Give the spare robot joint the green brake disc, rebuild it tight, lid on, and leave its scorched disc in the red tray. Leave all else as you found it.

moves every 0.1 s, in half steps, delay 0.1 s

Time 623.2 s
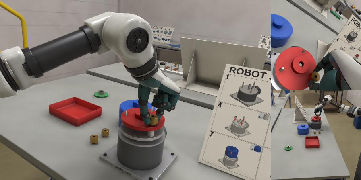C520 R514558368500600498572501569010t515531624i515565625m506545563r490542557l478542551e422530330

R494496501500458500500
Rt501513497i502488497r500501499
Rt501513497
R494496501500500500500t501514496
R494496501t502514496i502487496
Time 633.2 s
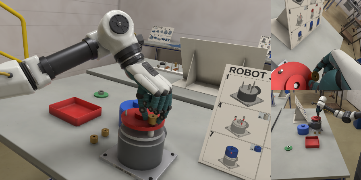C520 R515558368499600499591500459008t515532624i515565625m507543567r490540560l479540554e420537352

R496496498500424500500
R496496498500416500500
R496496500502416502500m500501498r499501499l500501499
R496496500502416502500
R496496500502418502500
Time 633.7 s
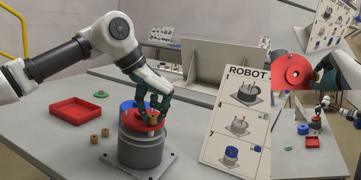C520 R514558368499600498599501517008t515532624i515565625m507544564r490541557l479541552e420536334

R496496500502418500500t501511497m500501500r500502499
R496496502502418500500
R496496500500422500500
R496498500500438500500
R494498503500466500500
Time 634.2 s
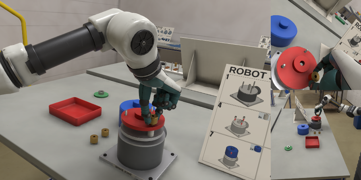C520 R514558368500600498565501576009t515531624i515565625m507545563r490543556l478542551e424527333

hold
hold
hold
Rt501507498i501494498
Rt500499500i500499500
Rt500498500i500502500
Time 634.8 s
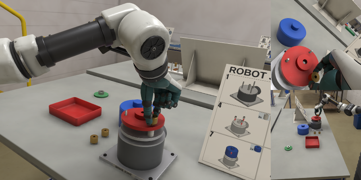C520 R514558369500600498553501585010t515530624i515564625m507545563r490543556l478542551e426523338

Rt500496500i500504500
Ri500504500
Ri500502500
Rt500498500i500501500m500499503r500498502l500499502
Ri500501500m500498507r500497504l501498503
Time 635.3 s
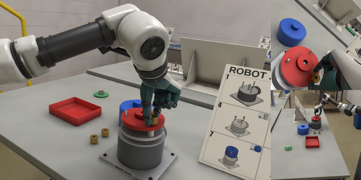C520 R514558369500600498553502585016t514526624i515568625m507545563r490543556l478542551e425524338

Rt501498500m500498507r500498506l501497504
Ri500501500m499499507l500499505
R496494496500516500500m499500502r500500503l500499504
R496496496500544500500m500500502r500500502l500500503
R494498497500566500500m500500502r500500502
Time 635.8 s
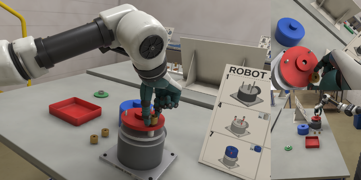C520 R514558369499600498559502581017t515524624i515570625m506543571r490540563l479539557e425524337

R494498501500576498500r500500502l500500502
R496494500500582498500r500500502
R496494502502582498500m500501501r500500502
R496496502502584498500m500501501
R496496502500584500500
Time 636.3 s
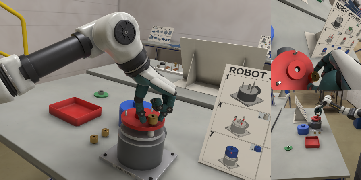C520 R514558368500600499596501526017t515524624i515570625m506543573r490540566l478539560e420534330

R496496502500584500500
R496496502498584500500
R494498503498572500500
R494496503498542500500
hold
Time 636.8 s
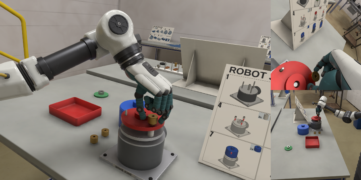C520 R515558369500600500592500461018t515524624i515570625m506543574r490540566l479539560e420538349

hold
R496496498500500500500
hold
Rt500502500i500498500
Rt500504500i500496500
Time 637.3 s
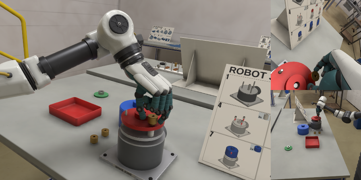C520 R514558368500600499591500459018t515524624i515570625m506543574r490540566l479539560e420537352

hold
Ri500496500
Rt500503500i500501500
Rt500498500i500499500
Rt500503500i501495499m500500499r500500499l500500499
Rt500508498i501489497m500500497r500500497l501500497
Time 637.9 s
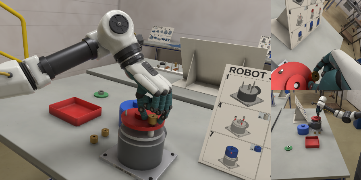C520 R514558368500600499591500459013t515528624i515568625m506544574r490540566l479539560e420537352

Rt501513497i502485496
Rm500500497r500500497
Rt501509497i502488497m500500497r500500497l501500497
Ri502488497m500500497
Rt501510497i502487496m500500497r500500497
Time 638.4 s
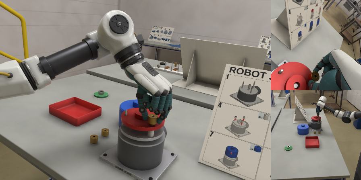C520 R515558368499600499591500459008t516532623i516566625m506544569r490540562l479539556e420537352

Rm500500497r500501497l500500498
R496496500500498500500m500500497l500500498
R496496500500474500500
R496496500500444500500m500500497r500501498l500501499
R496496498500422500500t501508498i501489497m500501498l500501499
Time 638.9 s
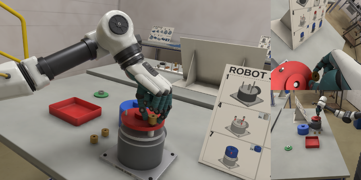C520 R515558368500600499595500469008t515532623i516565625m507544565r490541558l479539553e420538350

R496494498502418502500t500504499i500493498m500501498r500501498
R496494500502416502500i501492498m500501499l500501499
R496494500502416502500t500506499i501490498r499501499
R494496501500418500500t501508498i502489498
R494496501502418500500t502510497i502488497l500501499
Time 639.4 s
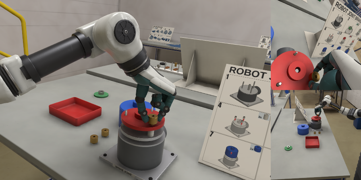C520 R514558369499600498592501539009t515531624i515565625m507545563r490542556l479541551e420534331

R494496501502420502500i502487496
R496496498502422502500t502512497i502485496
R494496501500442500500
R494496503500470500500i502486496
Rt501511497i502489497
